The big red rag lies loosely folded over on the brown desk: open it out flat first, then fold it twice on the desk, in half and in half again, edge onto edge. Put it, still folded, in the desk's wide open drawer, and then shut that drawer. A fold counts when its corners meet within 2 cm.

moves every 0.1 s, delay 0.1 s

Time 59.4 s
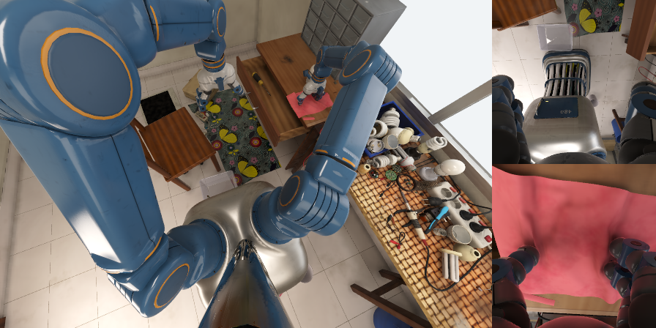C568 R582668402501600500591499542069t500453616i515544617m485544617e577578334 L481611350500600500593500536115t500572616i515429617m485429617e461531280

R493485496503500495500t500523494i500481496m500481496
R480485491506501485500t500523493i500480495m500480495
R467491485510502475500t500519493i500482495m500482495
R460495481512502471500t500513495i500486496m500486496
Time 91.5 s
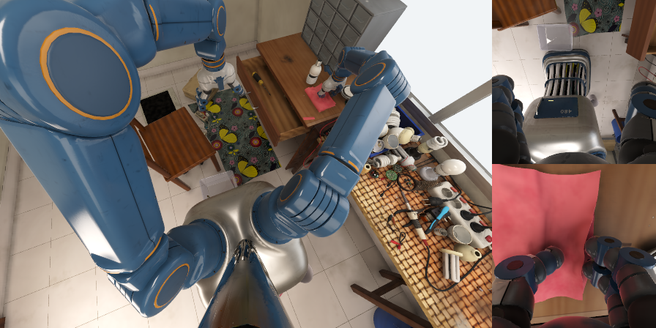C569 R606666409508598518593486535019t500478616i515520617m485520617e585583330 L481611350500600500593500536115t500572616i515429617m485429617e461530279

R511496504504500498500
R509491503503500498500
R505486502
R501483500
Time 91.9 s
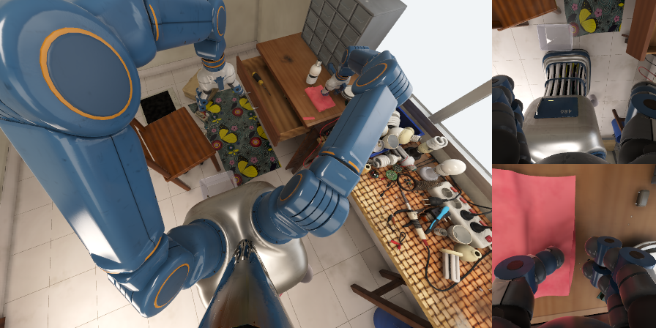C568 R611664411511597522592482534019t500478616i515520617m485520617e586583329 L481611350500600500593500536115t500572616i515429617m485429617e461530279

R500488500
hold
hold
hold
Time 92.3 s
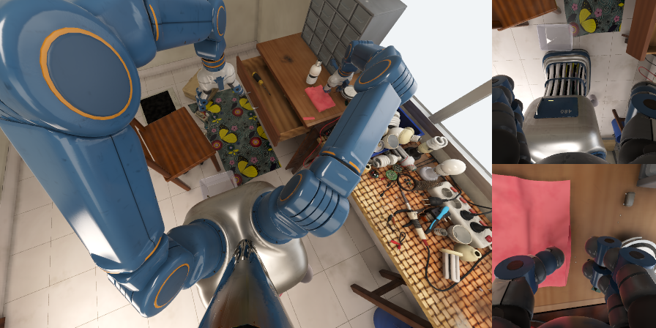C569 R611660411511597522592482535019t500478616i515520617m485520617e586580329 L481611350500600500593500536115t500572616i515429617m485429617e461530279

R495487497t500497500i500503500m500503500
R489476495500498500500t500491500i500509500m500509500
R485476494498487499500t500486500i500514500m500514500
R482482494495475499500t500483500i500517500m500517500
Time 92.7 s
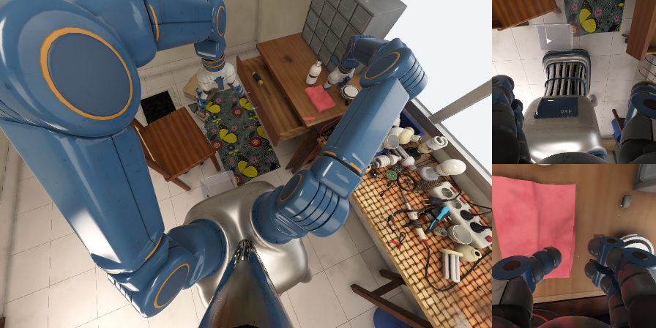C568 R608653409510597522591481538028t500474616i515524617m485525617e585575327 L481611350500600500593500536115t500572616i515429617m485429617e461531279

R481487495493468499500t500481500i500519500m500519500
R479488494492466499500t500481500i500520500m500520500e502500500
R479488494492465499500
R479489494492465499500
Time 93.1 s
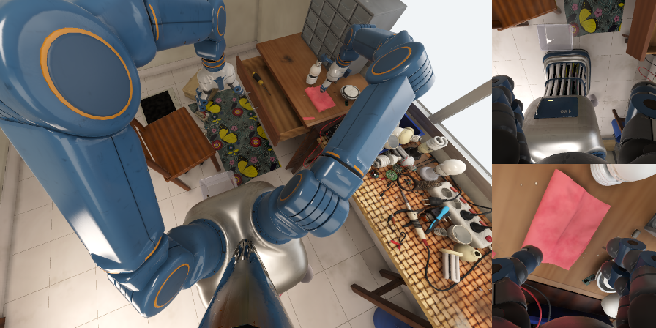C569 R599647407503599515561486578070t500453616i515545618m485545618e586571326 L481611350500600500593500536115t500572616i515429617m485429617e461531279

R479489494492465499500
R480489495492467499500
R482490496493471499500
R486493496495477499500
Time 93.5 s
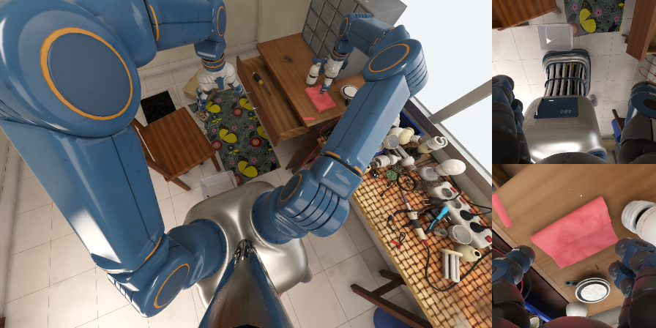C568 R590643405500600504514496599081t500448616i515551617m485551617e583571327 L481611350500600500593500536115t500572616i515429617m485429617e461531279

R492496497497487500500
hold
hold
hold
R503503500500516500500t500505500i500495500m500495500
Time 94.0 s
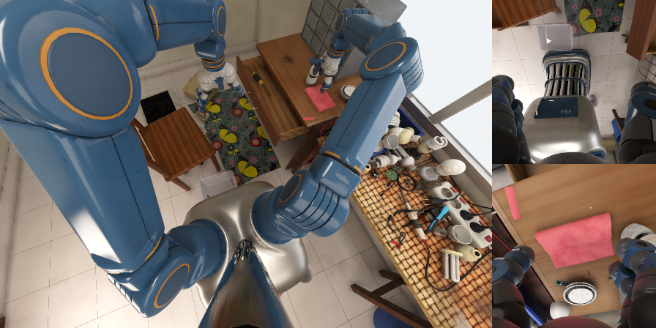C569 R587641404500600500498500600081t500448616i515551617m485551617e581571328 L481611350500600500593500536115t500572616i515429617m485429617e461531279

R505506501501531500500
R506507501502536500500i500495500m500495500
R506507501502536500500t500501500i500499500m500499500
R506507501501536500500t500504500i500496500m500496500e500503500
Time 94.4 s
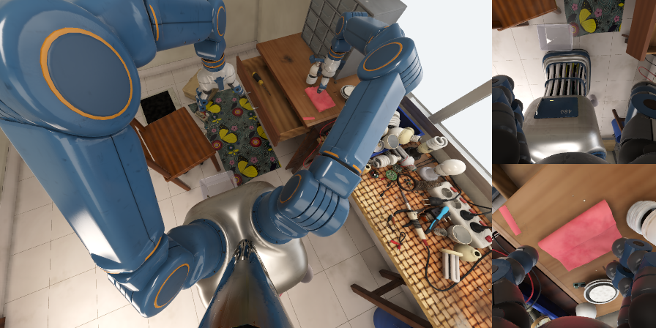C569 R589644404500600502534499594073t500452616i515547617m485547617e581571329 L481611349500600500593500536115t500572616i515429617m485429617e461530279

R506507501501536500500t500501500i500499500m500499500e501504501
R506507501501536500500t500504500i500496500m500496500
R506507501502536500500t500501500i500499500m500499500
R506507501502536500500
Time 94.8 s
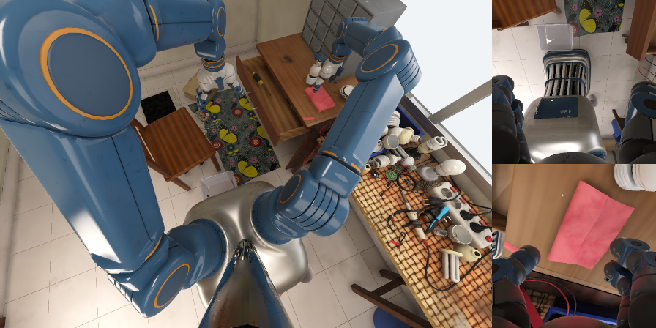C569 R591647405501600503579497562069t500454616i515545617m485545617e581572329 L481611350500600500593500536115t500572616i515429617m485429617e461531279

R506507501501536500500t500499500
R506507501501536500500
R505507501502535500500
R505507501502536500500
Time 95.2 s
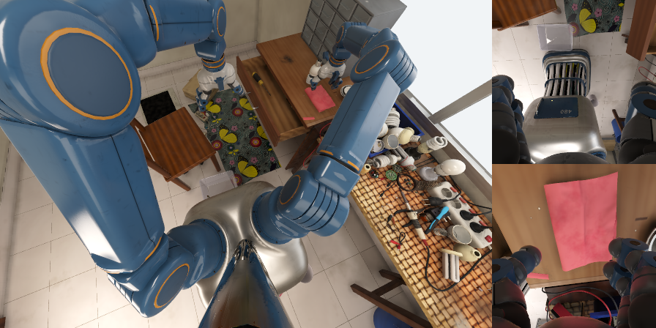C569 R594650405503600504599497511068t500454616i515544617m485544617e579573331 L481611349500600500593500536115t500572616i515429617m485429617e461531279

R506507501501536500500
R505507501501536500500e498507503
R505507501501536500500
R505507500501535500500
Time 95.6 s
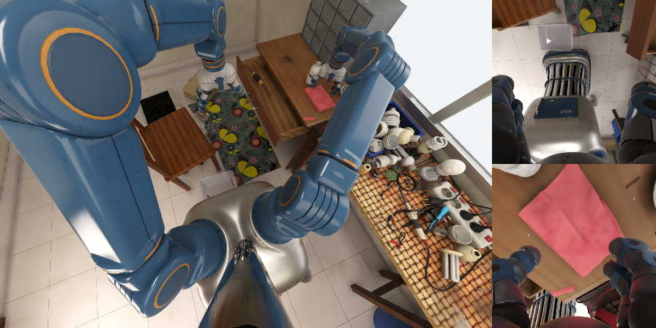C569 R596654406505600504590497457068t500454616i515544617m485544617e578575332 L481611349500600500593500536115t500572616i515429617m485429617e461531279

R504508501501532500500
R503510501501519499500
R502512500501506499500
R501512499500501500500
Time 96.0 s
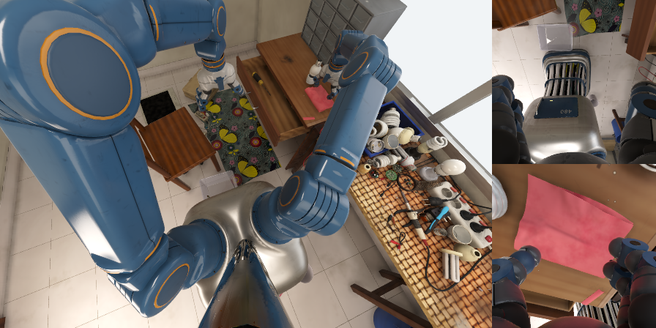C569 R598658406506600502564498423068t500454616i515544617m485544617e576579334 L481611350500600500593500536115t500572616i515429617m485429617e461530279

R501513499
R501513500
R500513500
R500512500
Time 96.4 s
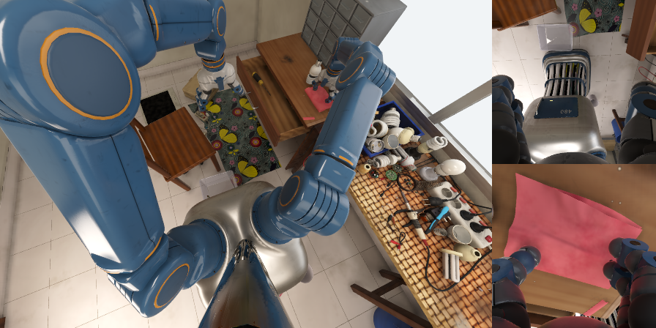C569 R599663406506600502563498422068t500454616i515544617m485544617e576582335 L481611349500600500593500536115t500572616i515429617m485429617e461530279

R500511500
R500507500
hold
R500502499
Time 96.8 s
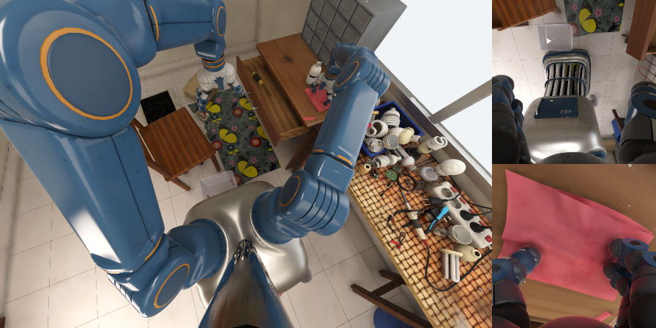C568 R599667407506600503563498422068t500454616i515544617m485544617e576585336 L481611350500600500593500536115t500572616i515429617m485429617e461531279

hold
R499502499500499500500
R496502497500493500500
R493503496499486500500
